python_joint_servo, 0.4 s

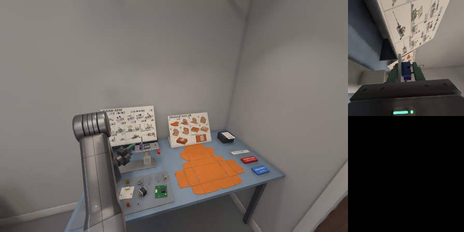R joints 12 54 105 -125 77 73, 604 -259 171, 43 -90 0, 0 0 100, 35. Torso joints 416. Camera -96 -59 707, 71 -58 -40, -63 -78 0
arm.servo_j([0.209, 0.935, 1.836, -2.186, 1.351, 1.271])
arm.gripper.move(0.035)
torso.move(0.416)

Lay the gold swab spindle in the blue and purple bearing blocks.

arm.servo_j([0.204, 0.933, 1.840, -2.182, 1.353, 1.272])
arm.gripper.move(0.051)
